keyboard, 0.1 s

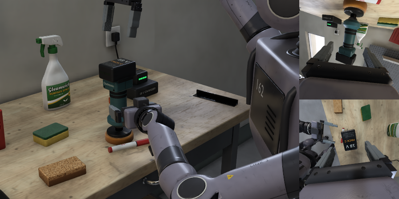R -86 270 1187, -16 98 -15, -72 -1 69, 94. L -54 470 1086, -36 18 91, -93 -1 -37, 94. Camera 616, 0 38 93, 100 0 0

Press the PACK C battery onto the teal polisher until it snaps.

esc
